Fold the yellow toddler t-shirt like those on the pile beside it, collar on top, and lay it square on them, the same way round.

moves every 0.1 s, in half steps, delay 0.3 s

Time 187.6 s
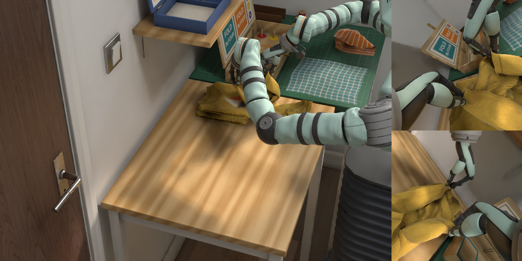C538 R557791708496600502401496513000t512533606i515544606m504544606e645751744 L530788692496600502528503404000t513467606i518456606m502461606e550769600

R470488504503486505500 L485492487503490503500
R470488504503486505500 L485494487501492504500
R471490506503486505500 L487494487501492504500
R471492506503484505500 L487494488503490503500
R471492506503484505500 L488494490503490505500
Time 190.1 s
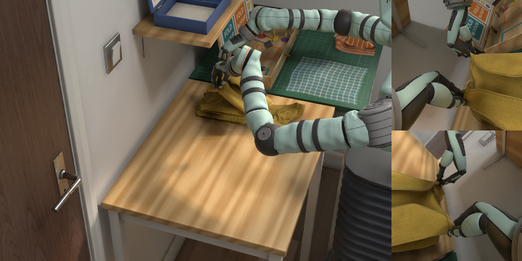C538 R522788716477597508410482459000t512532606i515544606m505544606e625756732 L515788685477597508556520419000t513467606i518456606m502461606e549773593

hold
hold
hold
hold
hold
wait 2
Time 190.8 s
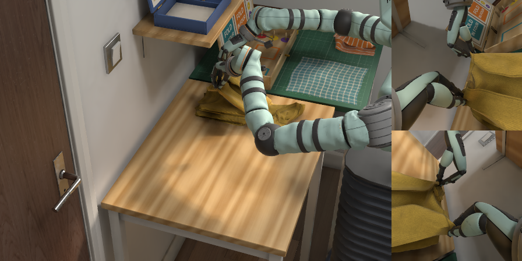C538 R522788716477597508410482459000t512532606i515543606m505543606e625756732 L515788685477597508556520419000t513467606i518456606m502461606e549773593

hold
hold
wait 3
R498498500 L498498500
R494502501502498502500 L494500501502498502500
R492504502 L494502499
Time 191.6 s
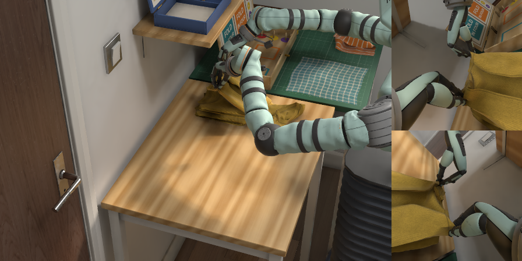C538 R522788716477597508410482459000t510533606i515542605m505543606e625756732 L515788685477597508556520419000t513467606i518456606m502461606e549773593

R490504502 L494504499502498502500
R490504500503498503500 L492504502502498502500
R490506502 L492506502502498502500
R489508505 L494506501502496502500
R488510503500498502500 L494508499500496502500
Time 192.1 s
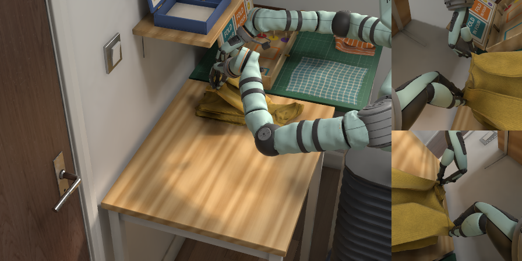C538 R519789717476597509411482458000t510533606i515542605m505543606e623757730 L513789686476597510557522421000t513467606i518456606m502461606e549773593

R490512502 L494510499500496502500
R492512502502498502500 L498512498500496502500
R492514500502496500500 L500514498500496500500
R492514502 L502514498502496498500
R492516502500498498500 L503516497502494498500
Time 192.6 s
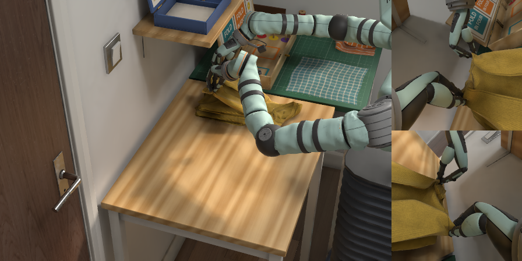C538 R516793719474596510412481456000t510533606i515542605m505543606e620759727 L511793687474596510559523423000t513467606i518456606m502461606e550774594

R494516501499496496500 L505518495500494498500
R498516500 L505518495499496496500
R500514498501498496500 L503516497501496496500
R502512498499498494500 L505514497501496494500
R502510498499500494500 L507512494499496494500
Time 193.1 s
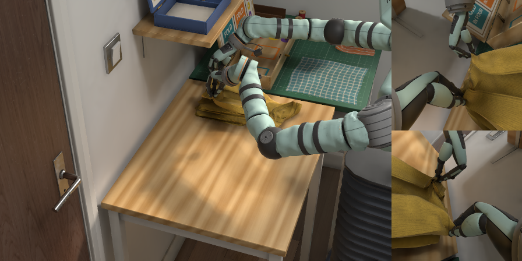C538 R514799720477597509413483453000t510533606i515542605m505543606e616761723 L511799686477597509564522426000t513467606i518456606m502461606e552777594

R502510498499500494500 L507510494499496494500
R503508497499500494500 L507508496499496494500
R506506499499502496500 L507508496499498494500
R505504497499502496500 L507506496497498495500
hold
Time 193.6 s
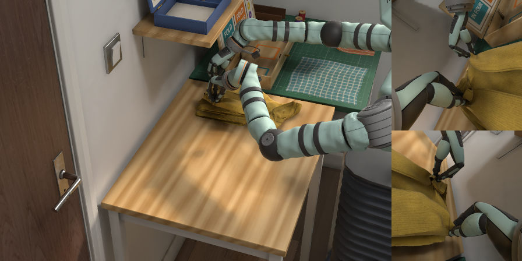C538 R513803720482598507413487452000t510533606i515542605m505543606e613761720 L512802685482598507567518428000t513467606i518456606m502461606e553779594

R503498497 L502496498500500500500
L502496498
hold
hold
hold
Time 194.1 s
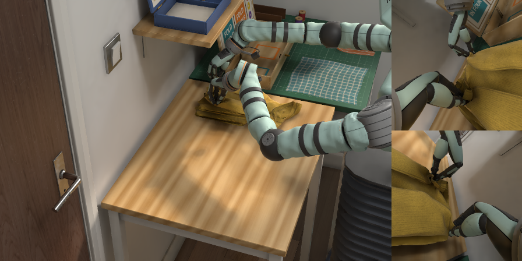C538 R514804719484598507412489453000t510533606i515542605m505543606e613761719 L513803685484599506568515428000t513467606i518456606m502461606e553779595

hold
R506496499
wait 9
R503496497498500498500 L502498498499498494500
R502496498497500495500 L502500498497494488500
R502498498499500494500 L502500498495490485500
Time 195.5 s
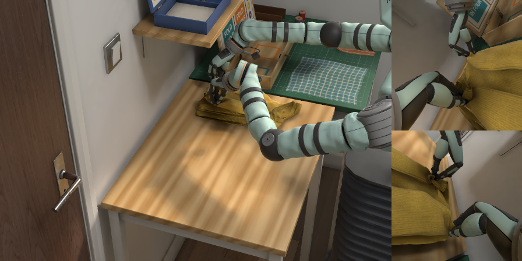C538 R514804720484598506412489453000t510533606i515542605m505543606e613761719 L513804685485599506568515428000t513467606i518456606m502461606e553779595

R502496498499500494500 L502502498495490485500
R503496497497500495500 L503502497495490485500
R503498495497500495500 L503500495495492487500
R503496497
hold
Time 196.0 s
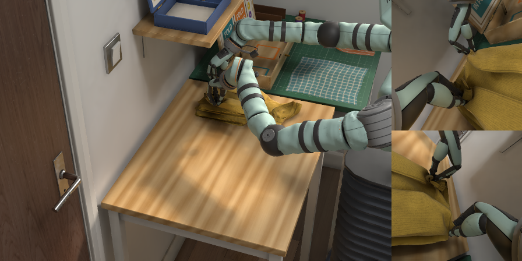C538 R514804719489599504412492453000t510533606i515542605m505543606e610759716 L513805685497600501575503434000t513467606i518456606m502461606e554777599

hold
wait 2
Rt504520492i501489495m499496497 L503498497500498500500t502481492i499512495m502503497
Rt503505497i502502499m499505499 L505498497t500500498i500496500m501489500
Rt502489499i502516501m499513500 L507498494t500519500i500480501m499474501
Rt502484499i501519501m500514500 L507498494t500525499i500477500m500475500
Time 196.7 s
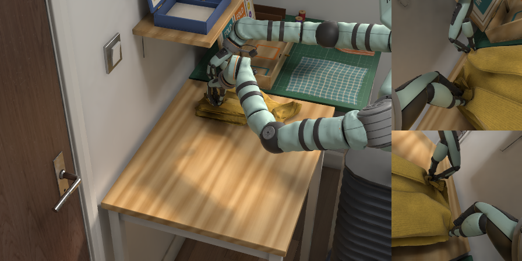C538 R514804719490599503412493453000t510533606i516542605m505543606e609758715 L514805685500600500576500435000t513467606i518456606m502461606e554776600

Rt502482499i500518499m500514500 L507498494502498500500t500524500i499476498m501480499
Rt500490500i500507499m500507500 L507498494i499479496m502488498
Rt500497500 L507498496t500505499i499484496m501494499
L507496496i500495499m500497500
Ri500499500 L507496494500498500500i501503502
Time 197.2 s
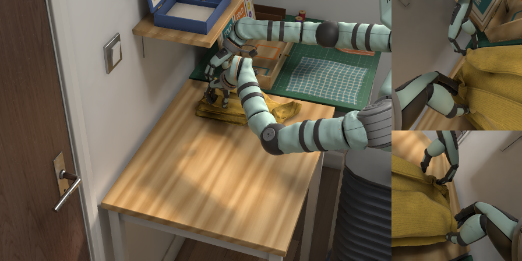C538 R514804719490599503412493453029t513519604i518561605m504559605e609758715 L515805684500600501577500436043t513489605i517433605m503434605e554778598

L507496494i501507502
R503492497 L507498494
R503488497 L507498494
R503486497 L505496495500498500500
R504486499 L507496494
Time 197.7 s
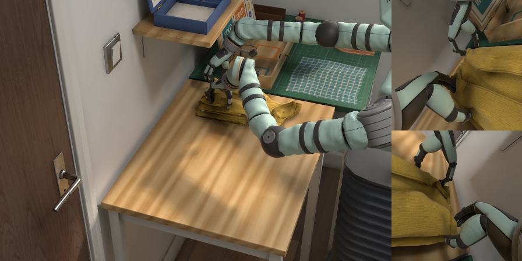C538 R514804720490599503412493453030t513518605i518561605m503561605e608758714 L516805683500600501578500437051t513492604i518428605m503429605e554779598

R504484499 L507496494
R502484498502500500500 L507496494
R502486498 L507496496500498500500
R503488497 L507498496
hold
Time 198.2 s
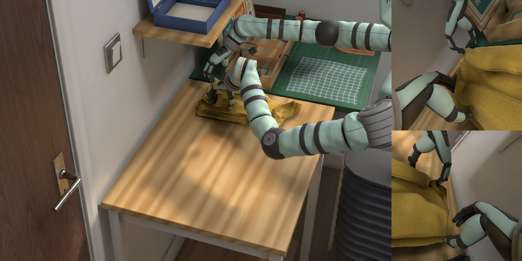C538 R513801720490599503412493453030t513518605i518561605m503561605e608756714 L518805682500600501578500438050t513492604i518429605m503429605e555780597

R505494497
L502496498
hold
hold
hold
R507496496
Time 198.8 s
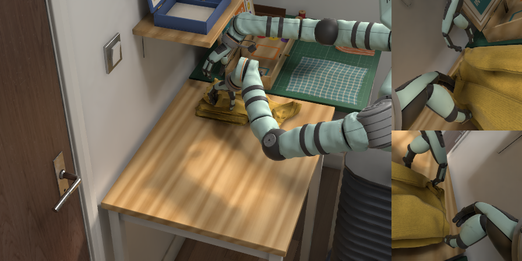C538 R513800720491599504412493453030t513518605i518561605m503561605e607755714 L518805682500600501579500438050t513492604i518429605m503429605e555780597

hold
hold
hold
R509488496t500495500i500505500m500505500 L500488498
R511478495 L498478500
R515474495500500502500 L498474500498500500500
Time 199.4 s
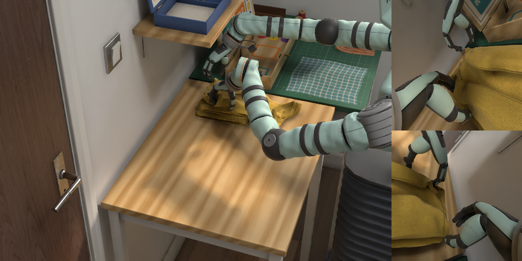C538 R513800720491599504412493453030t513518605i518561605m503561605e608756714 L518805682500600501579500438050t513492604i518429605m503429605e555780597

R517474494 L500472500
R521476493498502500500 L502472500500502500500e491482504
R525480492e520494524 L503472497
R528480490500502498500 L509472494500502500500
R534478488500502498500 L513472493500504500500
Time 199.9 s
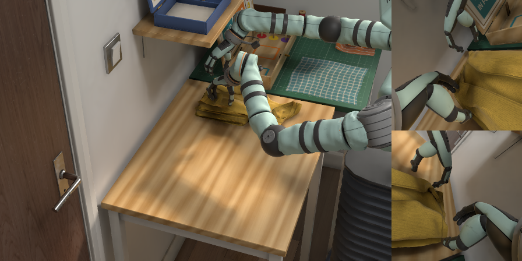C538 R516795719490599504412493454040t513513605i518566605m503566605e613756721 L518799682500600500578500438050t513492604i518429605m503429605e553777598

R538482488497502497500 L516474490
R540484487497504497500 L518476488500502500500
R542486487497504497500 L520480487500504500500
R544486484497502495500 L522482487500504500500
R546488484497502495500 L524484487500504498500
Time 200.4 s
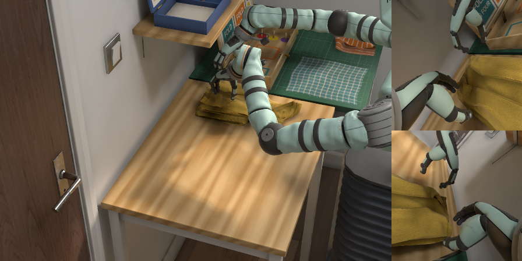C538 R525791716492600503410494457040t513513605i518566605m503566605e622755730 L521793680500600500577500436050t513492604i518429605m503429605e552776597

R546488484497504495500 L524486487
R546488484496504493500 L528488486500504498500
R546488484498502492500 L529488483
R548490483498502492500 L531490483497504497500
R548490483496502493500 L531490483
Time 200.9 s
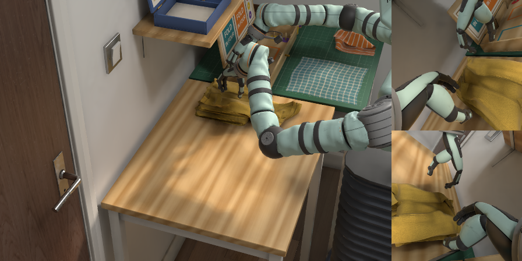C538 R537788712496600501409497460040t513513605i518566605m503566605e631753737 L527789677501600500574499433050t513492604i518429605m503429605e552778595

R548492483497504495500 L533490483499502496500
R548492483497504495500 L533492483499504494500
R548494483496502493500 L533494483
R547496481498502492500 L532496485499504496500
R545496482498504492500 L532498485
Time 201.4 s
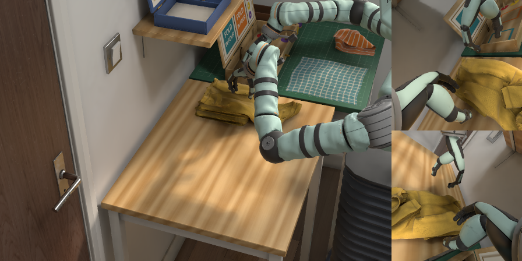C538 R550786708502600499407501463040t513513605i518566605m503566605e640750742 L536788673504600499572496431050t513492604i518429605m503429605e553780592

R546496484499504494500 L531498483500504498500
R544498484497502495500 L531498483499504496500
R542500485497502495500 L529498483
R542500485499502494500 L529500483498502498500
R539500483499502494500 L530500485497504497500
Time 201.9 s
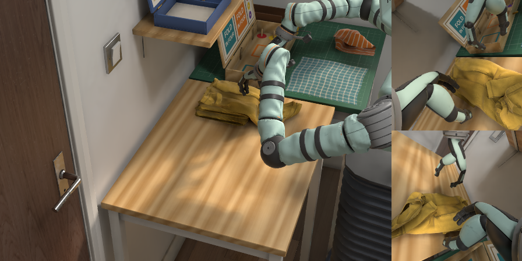C538 R563786704507600497406506465040t513513605i518566605m503566605e648748745 L544788669506600498570494428050t513492604i518429605m503429605e553782590

R537500484499504494500 L528500486
R536500486499504494500 L526500486500502498500
R532502487499502494500 L524502487500502498500
R530502487499502494500 L522502487500502498500
R528502490 L522500487500502498500
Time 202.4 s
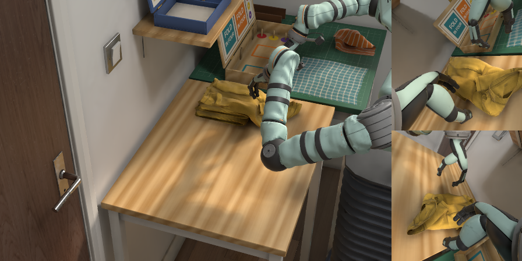C538 R574787700512599496406510468040t513513605i518566605m503566605e654745747 L552789665508600497568492427050t513492604i518429605m503429605e553783588

R526502490499500496500 L520500487500502498500
R523500491499502496500 L518502490500502498500e506510499
R518500490 L515502493500502498500
R511500494500500498500
hold
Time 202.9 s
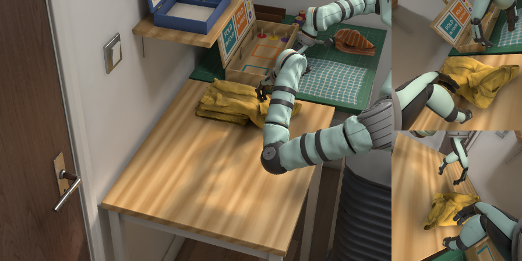C538 R581789698515599494406513470040t513513605i518566605m503566605e658744747 L557790662509600496566491426050t513492604i518429605m503429605e554784586

L502496498
hold
hold
hold
R500496498
R498496498
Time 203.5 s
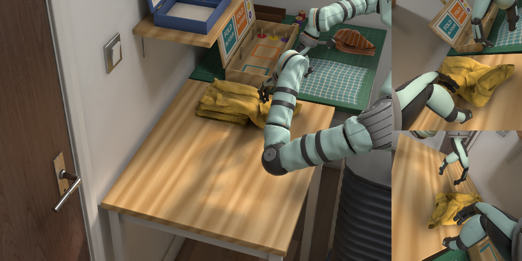C538 R582789697516599494406514470040t513513605i518566605m503566605e659744747 L558790662510599496566491425050t513492604i518429605m503429605e554785586

hold
R500498498
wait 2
R502498498 L500502500500496498500t500494500i500506500m500505500
R503500497500498500500 L499506504498492498500
R505502497 L497510507498488498500m500505500
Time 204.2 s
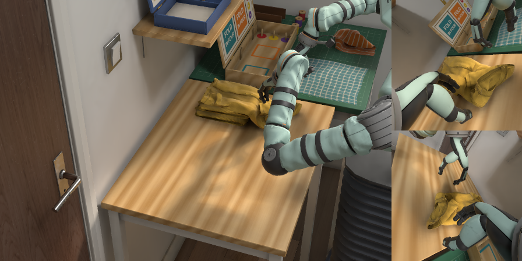C538 R582789697516599494406514470040t513513605i518566605m503566605e659744747 L558790662510599496566491425050t513492604i518429605m503429605e554785586

R505502497498498500500 L496512509498486498500t500496500i500504500m500505500
R506502499498496498500 L496516509497484497500t500497500m500501500
R506504499500496498500 L496518509497484497500t500499500i500501500m500502500
R505506497500496500500 L496518509497484497500t500497500i500501500
R507506494498494500500 L495520507497486497500t500490498i500506499m500504499
